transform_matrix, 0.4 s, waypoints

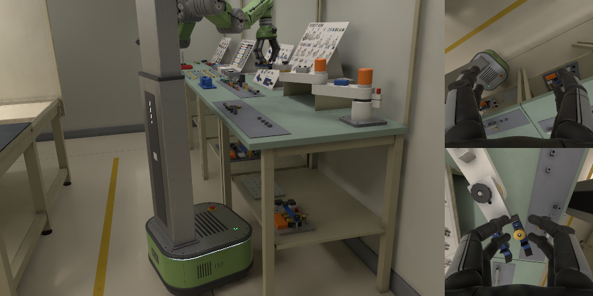R 391 -40 1025, -1 -9 -100, -100 8 0, 31, tips 18 -24 147, 18 23 146, -18 24 147, -18 -24 147. L 22 539 992, 0 0 -100, 68 73 0, 126, tips 18 74 147, 18 -74 147, -18 -74 147, -18 74 147. Base. Camera -643 -1604 1196, 42 85 -30, 89 -46 -4
right matrix: -0.083 -0.996 -0.011 0.391 -0.993 0.084 -0.085 -0.040 0.086 0.004 -0.996 1.025; gripper: 0.031; thumb: 0.018 -0.024 0.147; index: 0.018 0.023 0.146; middle: -0.018 0.024 0.147; ring: -0.018 -0.024 0.147
left matrix: -0.729 0.685 0.003 0.022 0.685 0.729 -0.004 0.539 -0.005 -0.001 -1.000 0.992; gripper: 0.126; thumb: 0.018 0.074 0.147; index: 0.018 -0.074 0.147; middle: -0.018 -0.074 0.147; ring: -0.018 0.074 0.147
base: 0.000 0.000 0.000

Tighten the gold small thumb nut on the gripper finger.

right matrix: 0.774 -0.629 0.066 0.406 -0.627 -0.777 -0.053 -0.034 0.085 -0.001 -0.996 1.026
left matrix: -0.729 0.685 0.002 0.022 0.685 0.729 -0.005 0.539 -0.005 -0.002 -1.000 0.992
